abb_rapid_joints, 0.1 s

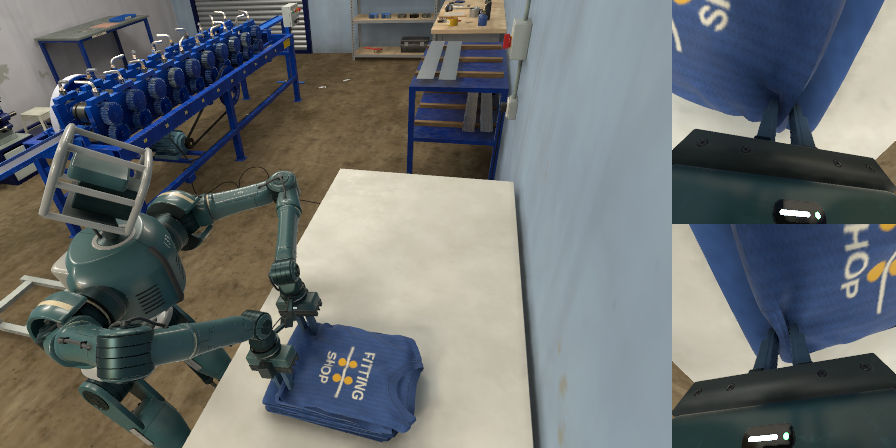R joints 119 19 -131 107 -83 52 170, 459 -86 881, 21 0 -98, 98 -1 21, 17. L joints 100 30 -108 107 -98 72 -12, 465 91 883, 22 0 -98, -98 1 -22, 17. Torso joints 345. Base. Camera 812 -659 1817, -25 77 -58, 96 26 -7
T_ROB_R: MoveAbsJ [118.6,19.0,-131.3,106.9,-83.0,52.0,170.5], vmax, fine, tool0;
T_ROB_R: g_MoveTo 16.9;
T_ROB_L: MoveAbsJ [100.0,29.7,-108.3,106.6,-98.0,71.8,-11.9], vmax, fine, tool0;
T_ROB_L: g_MoveTo 17.0;
Set_torso [345.0];
Set_base [0.0,0.0,0.0];

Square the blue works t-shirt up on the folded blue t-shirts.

T_ROB_R: MoveAbsJ [118.3,18.9,-131.2,106.2,-82.8,52.2,169.8], vmax, fine, tool0;
T_ROB_R: g_MoveTo 11.0;
T_ROB_L: MoveAbsJ [99.8,29.5,-108.3,105.8,-97.9,71.7,-12.4], vmax, fine, tool0;
T_ROB_L: g_MoveTo 11.2;
Set_base [0.3,0.0,0.0];
